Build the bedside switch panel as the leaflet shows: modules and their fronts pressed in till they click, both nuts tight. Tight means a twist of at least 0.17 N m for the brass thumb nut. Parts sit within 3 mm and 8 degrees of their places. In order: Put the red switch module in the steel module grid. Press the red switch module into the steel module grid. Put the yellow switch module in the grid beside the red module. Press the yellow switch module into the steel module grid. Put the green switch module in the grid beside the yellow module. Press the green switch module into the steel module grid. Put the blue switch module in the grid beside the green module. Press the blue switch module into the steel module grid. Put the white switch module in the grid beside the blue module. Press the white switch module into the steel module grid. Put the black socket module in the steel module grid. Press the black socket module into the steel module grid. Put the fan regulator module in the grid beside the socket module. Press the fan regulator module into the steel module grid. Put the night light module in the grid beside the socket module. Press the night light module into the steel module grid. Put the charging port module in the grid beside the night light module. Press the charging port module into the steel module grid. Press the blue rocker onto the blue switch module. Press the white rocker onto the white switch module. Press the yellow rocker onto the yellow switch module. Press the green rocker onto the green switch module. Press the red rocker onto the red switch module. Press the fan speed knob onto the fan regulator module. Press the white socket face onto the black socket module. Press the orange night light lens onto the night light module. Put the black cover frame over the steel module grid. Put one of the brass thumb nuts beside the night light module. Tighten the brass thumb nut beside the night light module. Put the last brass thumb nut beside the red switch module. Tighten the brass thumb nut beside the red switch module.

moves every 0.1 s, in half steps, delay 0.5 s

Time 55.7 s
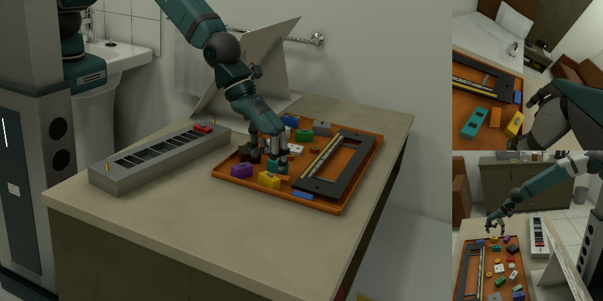C525 R531604456511599508562499422041t515509625i515585625m506543574e444513524

hold
hold
R500504500
R502510501501502498500
R504518502
R503522503503504499500
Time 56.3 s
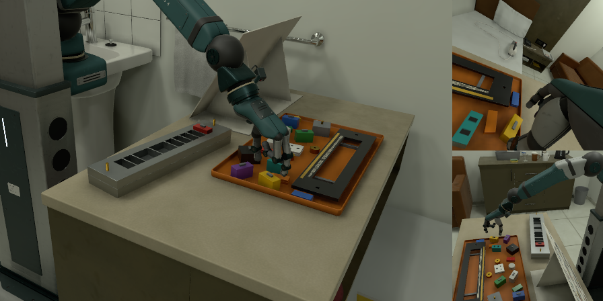C525 R532605454512599509561500421041t515509625i515585625m506543574e445516523

R501526503
R501526503
R499522502
R499514502
R498508499
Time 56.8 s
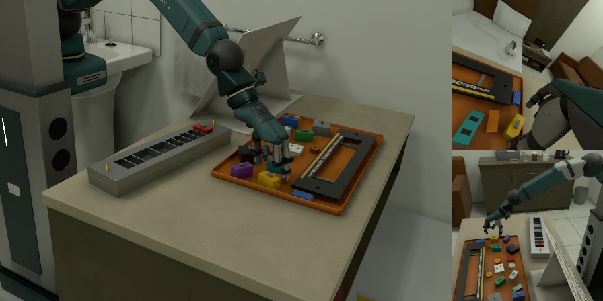C525 R533608455513599509561500420041t515509625i515585625m506543574e446517523

hold
R500500500
hold
Rt500505500i500495500
hold
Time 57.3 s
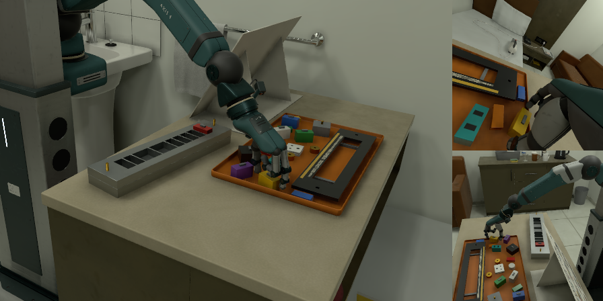C525 R533613455513599510560500420041t515509625i515585625m506543574e447519522

Rt500505500i500495500
Rt500504500i500495500
Ri500495500
Rt500503500i500495500
Rt500504500i500495500
Rt500504500i500495500
Rt500501500i500499500
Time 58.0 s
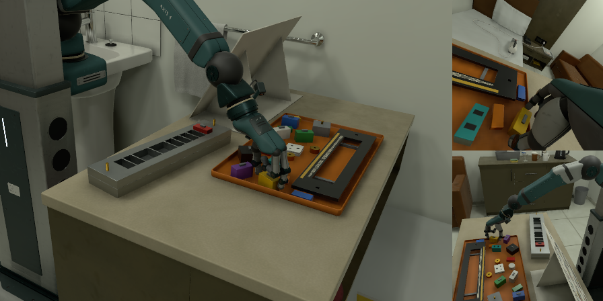C525 R533613455513599510560500420034t515513625i515580625m506543574e447520522

Rt500508499i500493499m500500499
Rt501515497i501485497m501500497
Rt501520496i502481495
Rm500500497
R500498500t501520496i502479495m500500497
R500492500m500500497
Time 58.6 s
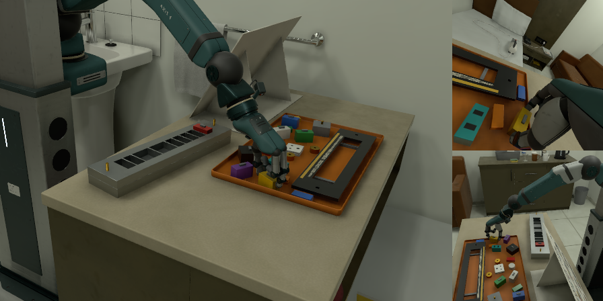C525 R533613455513599510560500420027t515517625i515574626m506543574e447520522

R500482500m500500497
R499468502
R497456503m500500497
R490454509
R484458513t501521495m500500497
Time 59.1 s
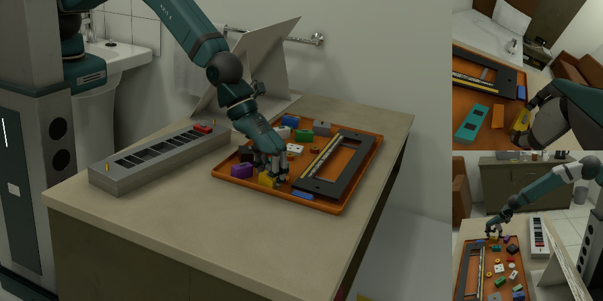C525 R533613455513599510560500420025t515519624i515573625m506543569e447520522

R481472514500500500500
R484486513
R491496507m500501499
R497498503
hold
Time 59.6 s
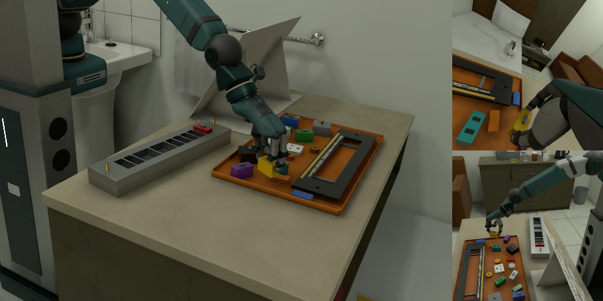C525 R532605456513599510560500420025t515518624i514572625m506543566e445514524

hold
B499500500
B491500500
B477500500
B461500500
B451500500
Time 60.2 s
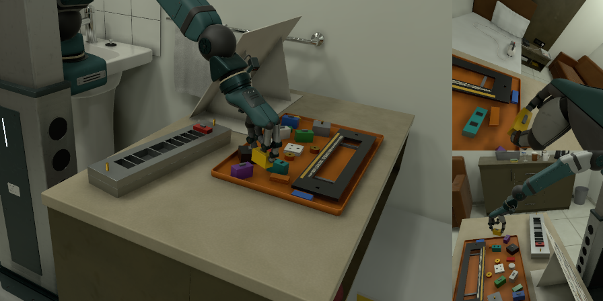C525 R529601458513599510560500420025t515519624i514573625m506544563e442509526

B447500500
B450500500
B458500500
B472500500
hold
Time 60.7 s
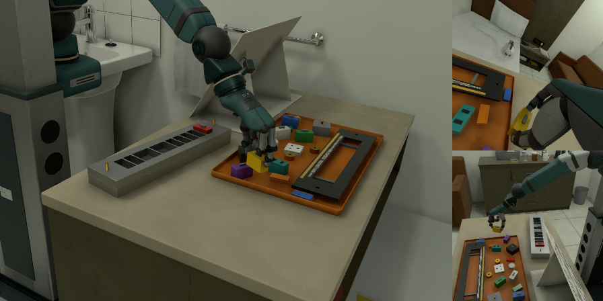C525 R525601450513599509560500420025t515519624i514573625m506544563e438509518

hold
Rt500520496i504479495m500501500 B500500500
R499498502
R496498505
R496498516500498500500
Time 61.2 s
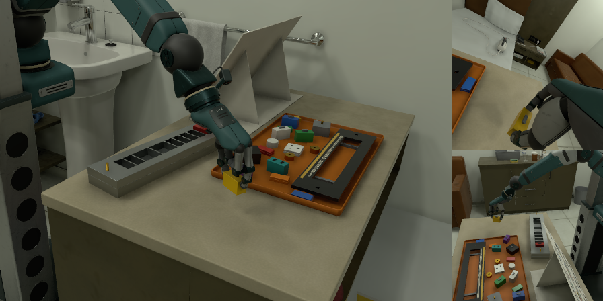C525 R513601429513599510560500420025t515519624i514573625m506544563e427510497

R494500519499496502500
R490500524
R489500532499496502500
R488500538499494502500
R488500543499494502500
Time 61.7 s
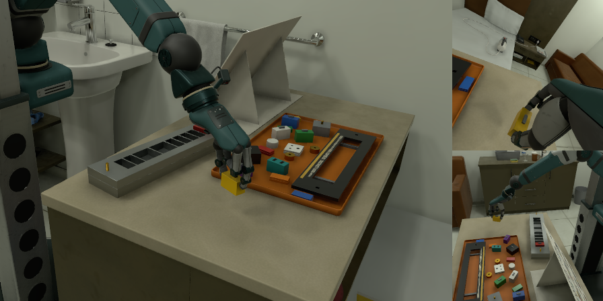C525 R513600430513599510560500420025t513519624i516573625m506545563e426509497

R486498548500494500500t503520496
R484494552499494502500
R480494557499492502500
R478494562499492502500
R478496567499492502500
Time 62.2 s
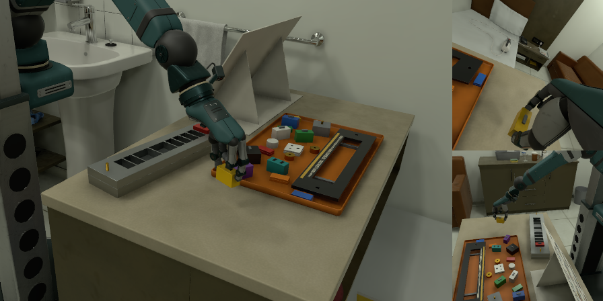C525 R510601437512599509563500422025t513519624i516573625m506545563e424504501

R480498568501492503500
R480500568501492503500
R479498565500492500500
R477496564500490500500
R477496564499490502500t504521496i502480495
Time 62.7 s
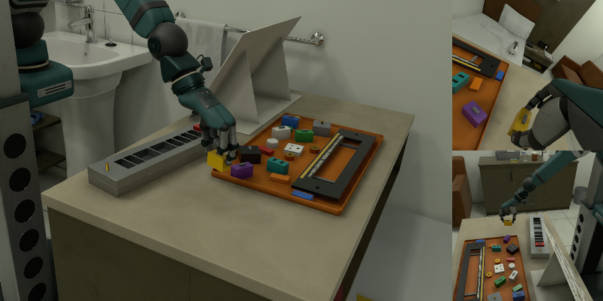C525 R505599451511599509568500426025t514519624i516573625m506545563e420497508

R477498564502492501500
R479500565502492501500
R480502561502492501500
R482502558502492501500
R483504551503494499500
